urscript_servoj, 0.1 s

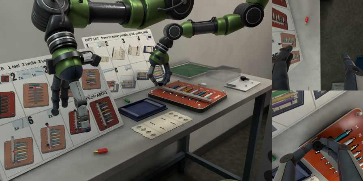R joints -53 17 68 8 -51 166, 395 217 57, -3 -8 -100, -43 -90 9, 18, tips 0 -20 144, 12 14 146, -12 16 147. L joints 80 38 56 -40 -95 -90, 120 828 187, 0 0 -100, -99 13 0, 126, tips 0 75 145, 12 -74 147, -12 -74 147. Torso joints 816. Base. Camera -395 1100 449, 69 -64 -34, -68 -73 -1
servoj([-0.9321, 0.3028, 1.1894, 0.1348, -0.8903, 2.8960]) # right
rq_move(218) # right
set_thumb([0.000, -0.020, 0.144]) # right
set_index([0.012, 0.014, 0.146]) # right
set_middle([-0.012, 0.016, 0.147]) # right
servoj([1.3899, 0.6633, 0.9784, -0.7005, -1.6554, -1.5779]) # left
rq_move(0) # left
set_thumb([0.000, 0.075, 0.145]) # left
set_index([0.012, -0.074, 0.147]) # left
set_middle([-0.012, -0.074, 0.147]) # left
set_torso([0.816])
set_base([0.000, 0.000, 0.0000])

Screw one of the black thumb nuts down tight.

servoj([-0.9350, 0.3031, 1.1915, 0.1365, -0.8866, 2.8948]) # right
rq_move(214) # right
set_thumb([0.000, -0.022, 0.145]) # right
set_index([0.012, 0.016, 0.147]) # right
set_middle([-0.012, 0.018, 0.147]) # right
servoj([1.3903, 0.6637, 0.9774, -0.7003, -1.6551, -1.5779]) # left
set_base([0.000, 0.000, 0.0001])
